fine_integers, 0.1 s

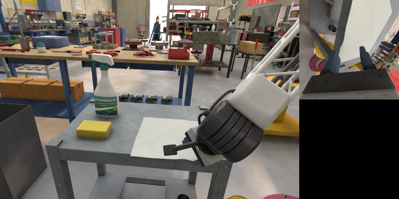R 363 803 47, 56 -31 -77, 78 -12 61, 53. Camera 128 1180 385, 70 -60 -39, -64 -77 3
36283,80337,4698,19398,15459,3378,5283

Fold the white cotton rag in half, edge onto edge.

34626,80358,4766,20200,11534,4066,4783
